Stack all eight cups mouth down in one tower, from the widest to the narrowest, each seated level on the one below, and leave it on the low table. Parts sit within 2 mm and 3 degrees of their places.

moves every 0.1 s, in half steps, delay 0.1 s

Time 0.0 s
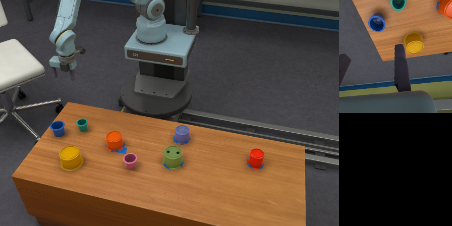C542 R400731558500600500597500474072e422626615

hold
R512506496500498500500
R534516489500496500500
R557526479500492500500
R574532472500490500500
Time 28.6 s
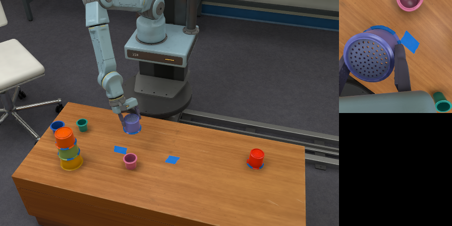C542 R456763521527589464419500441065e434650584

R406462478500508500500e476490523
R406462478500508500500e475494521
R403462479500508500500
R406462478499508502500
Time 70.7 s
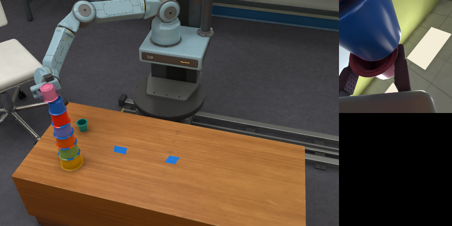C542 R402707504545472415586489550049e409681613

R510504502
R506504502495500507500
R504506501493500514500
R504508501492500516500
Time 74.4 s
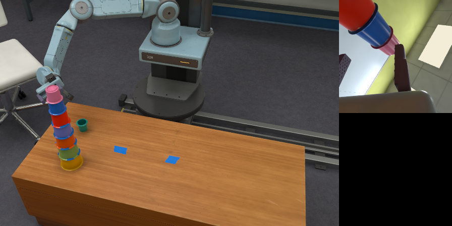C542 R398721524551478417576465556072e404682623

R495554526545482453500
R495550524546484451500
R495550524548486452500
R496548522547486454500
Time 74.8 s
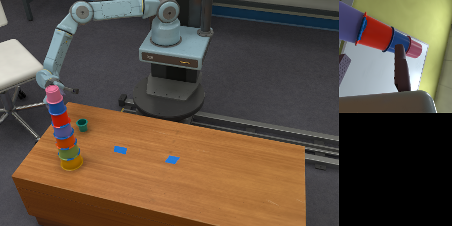C542 R397733530555487418548424544072e405684621

R496548522550488452500
R496546522550490452500
R496544522550492452500
R497546520549494454500
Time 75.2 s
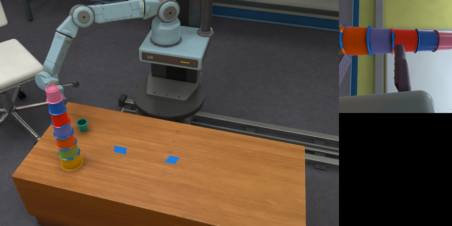C542 R396743535560497420513402513072e406687618

R496546522551496455500
R496546522553496456500
R496544522553498456500
R496546522553500456500
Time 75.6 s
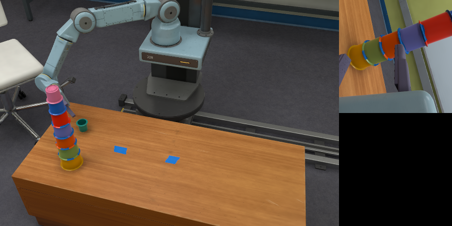C542 R395753540563507423479406474072e408690614

R496548522553502456500e510524478
R494550523553504456500e511528481
R495552524552506457500
R494554528554508458500
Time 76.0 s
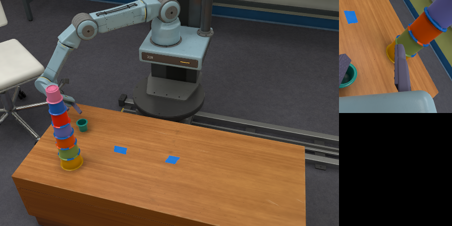C542 R394764545565517426450436442072e410695610

R494554528553508460500
R493560530551510461500
R494558528545510465500
R495554526538508473500
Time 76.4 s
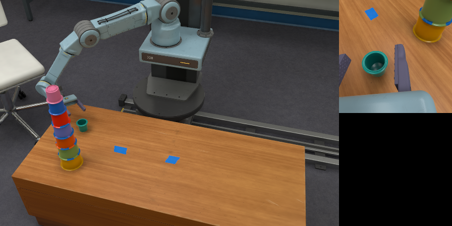C542 R393777551567525430433480429072e411703608

R495546524525506484500
R497536520514504492500
R498520510
R499506502
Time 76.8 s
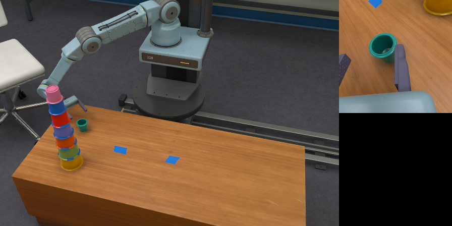C542 R392786556567530432429500429072e412712609

R500500500500500500500
hold
R501502498
R505514493
R510528489
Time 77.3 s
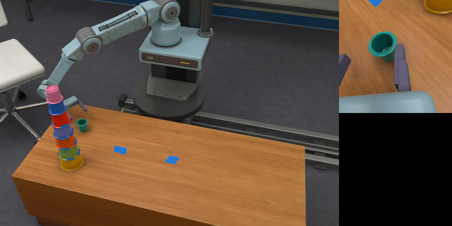C542 R392786556567530432429500429072e412713609

R514532486
R514530484
R517528483
R521522482501500498500
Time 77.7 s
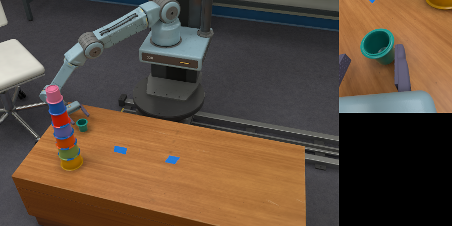C542 R395792553568530432429500429072e414719608

R523514485
R519508488
R510504495
hold
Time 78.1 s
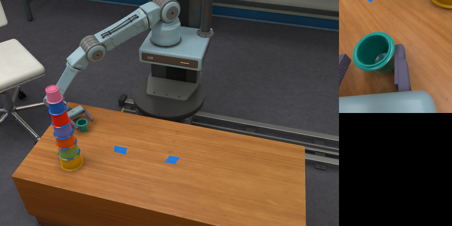C542 R399796550568529432429501429072e416721606

hold
R500500500500500500468
hold
hold
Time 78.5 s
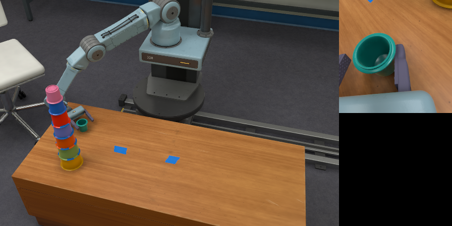C542 R400796550568529432429501429070e416721606

hold
hold
hold
hold
R500500500500500500497
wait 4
R500474500
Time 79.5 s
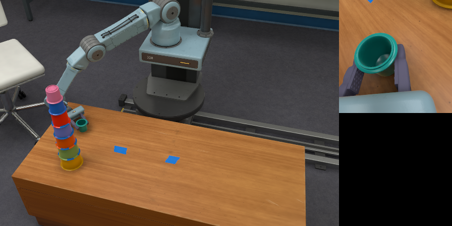C542 R400796549568529432429501429043e416721606

R500446500e495438483
R500420500497500503500e494410481
R501408498492498505500e495402485
R497396490475494516500
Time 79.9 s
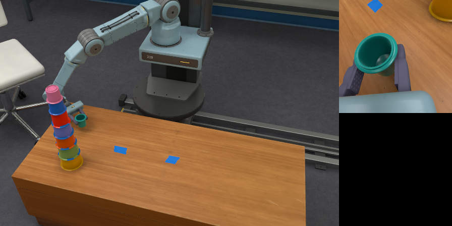C542 R400786550567529432429500430043e415708603

R493396485457490531500
R491404484447488538500
R492412482446488542500
R494420483446490542500
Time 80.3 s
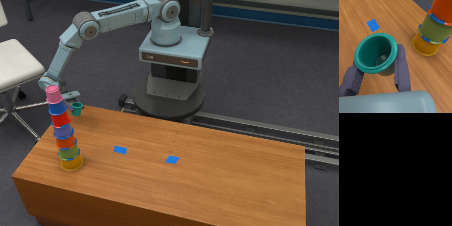C542 R398764547566523429437466430043e412689605

R494424483444492541500
R491428484446494542500
R492432486447498544500
R492434486447498544500
